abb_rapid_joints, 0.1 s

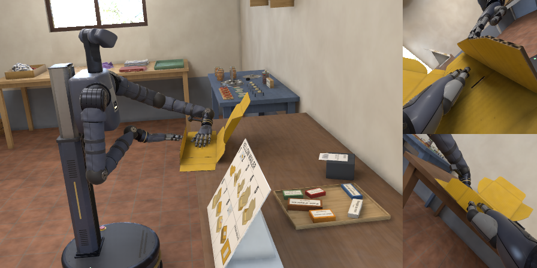R joints -6 11 -61 126 138 67 -135, 350 50 778, 41 13 -90, 87 26 43, 39, tips 59 94 70, 27 144 97, 10 152 104, -18 145 97, -40 123 85. L joints 55 31 -67 58 120 -75 -96, 541 128 740, -7 -30 -95, 25 92 -30, 29, tips 56 -104 74, 27 -142 98, 4 -153 102, -18 -144 99, -40 -123 85. Torso joints 631. Base. Camera 457 -2010 1517, 4 95 -31, 100 -6 -6
T_ROB_R: MoveAbsJ [-5.8,11.3,-60.9,126.1,137.7,67.2,-134.9], vmax, fine, tool0;
T_ROB_R: g_MoveTo 38.6;
T_ROB_R: Set_thumb [59.1,94.2,70.0];
T_ROB_R: Set_index [26.9,143.5,96.7];
T_ROB_R: Set_middle [9.8,151.9,103.7];
T_ROB_R: Set_ring [-17.5,145.2,97.1];
T_ROB_R: Set_little [-39.8,123.1,84.9];
T_ROB_L: MoveAbsJ [55.2,31.5,-67.2,57.9,119.9,-75.5,-96.0], vmax, fine, tool0;
T_ROB_L: g_MoveTo 28.9;
T_ROB_L: Set_thumb [55.7,-103.6,74.4];
T_ROB_L: Set_index [27.0,-142.3,98.2];
T_ROB_L: Set_middle [4.3,-152.6,102.4];
T_ROB_L: Set_ring [-17.6,-143.9,99.1];
T_ROB_L: Set_little [-39.5,-123.4,85.0];
Set_torso [630.7];
Set_base [0.0,0.0,0.0];

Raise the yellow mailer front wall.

T_ROB_R: MoveAbsJ [-7.2,12.8,-62.2,126.4,135.9,65.6,-133.5], vmax, fine, tool0;
T_ROB_R: g_MoveTo 36.6;
T_ROB_R: Set_thumb [59.2,94.1,70.0];
T_ROB_R: Set_middle [6.8,150.9,104.7];
T_ROB_R: Set_ring [-17.7,144.9,97.5];
T_ROB_R: Set_little [-40.2,123.0,84.6];
T_ROB_L: MoveAbsJ [55.5,31.3,-68.1,58.2,118.6,-75.1,-95.5], vmax, fine, tool0;
T_ROB_L: g_MoveTo 25.7;
T_ROB_L: Set_index [27.0,-141.4,99.3];
T_ROB_L: Set_middle [7.4,-147.3,107.9];
T_ROB_L: Set_ring [-17.6,-145.9,95.1];
T_ROB_L: Set_little [-39.7,-123.5,84.6];
Set_base [-0.2,0.0,0.0];
